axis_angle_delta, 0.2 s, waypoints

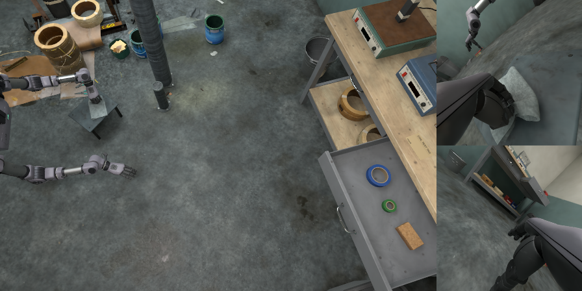R 588 -213 285, 34 -22 -91, 88 -26 39, 96, tips 15 -12 123, 26 105 124, 5 106 125, -16 106 122, -40 102 103. L 370 420 232, 1 0 -100, -15 99 0, 0, tips 15 -46 119, 22 -61 125, 5 -60 125, -12 -57 122, -30 -58 109. Base. Camera 1080 -891 2186, 7 37 -93, 98 -18 0

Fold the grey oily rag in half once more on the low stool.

right position: 0.0 0.0 0.0
left position: 0.1 -1.3 2.0; rotation: -0.83 0.45 -0.32 0.1; thumb: 0.5 -2.9 -1.8; index: -0.2 2.4 -1.1; middle: 0.0 1.3 -0.5; ring: 0.0 0.2 0.0; little: 0.1 0.2 0.0
base: 0.0 0.0 0.0
